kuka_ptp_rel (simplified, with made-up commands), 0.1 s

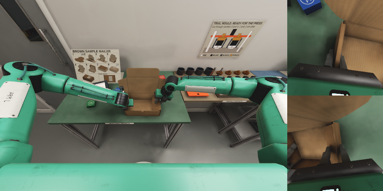R joints 84 39 -102 107 79 -61 70, 563 -107 64, 12 24 -96, 1 -97 -24, 29. L joints 92 31 -123 114 45 -62 102, 571 124 22, 48 0 -88, 0 -100 0, 13. Torso joints 687. Base. Head 0 48. Camera 131 -1 616, 67 0 -74, 0 -100 0

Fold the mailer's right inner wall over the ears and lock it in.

R: PTP_REL {A1 0.62, A2 -1.31, A3 -1.13, A4 0.30, A5 -2.71, A6 -1.95, A7 2.38}
R: GRIP(25.8)
